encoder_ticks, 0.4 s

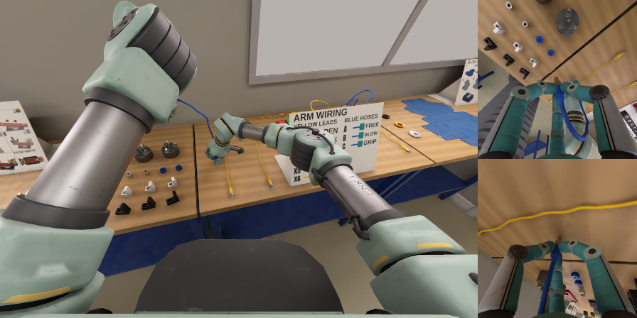R joints 80 0 -94 59 -121 70 77, 627 111 40, 26 29 -92, -82 57 -4, 7, tips 0 -13 144, 9 5 144, -10 5 144. L joints 117 -19 118 60 25 107 -66, 613 255 281, 0 0 -100, 100 4 0, 7, tips 0 14 143, 9 -4 142, -10 -5 143. Torso joints 391. Base. Head 0 46. Camera 109 1 576, 69 0 -72, 0 -100 0
2964,2042,983,2724,668,2846,2929,7,0,-13,144,9,5,144,-10,5,144,3382,1826,3388,2733,2334,3264,1301,7,0,14,143,9,-4,142,-10,-5,143,391,0,0,2048,2049,2570

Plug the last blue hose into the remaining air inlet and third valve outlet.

2984,2051,987,2741,674,2863,2929,25,0,14,125,-19,-15,117,19,-15,117,3383,1829,3388,2732,2332,3266,1299,18,0,-13,124,-13,15,121,12,14,124,391,0,0,2048,2049,2570
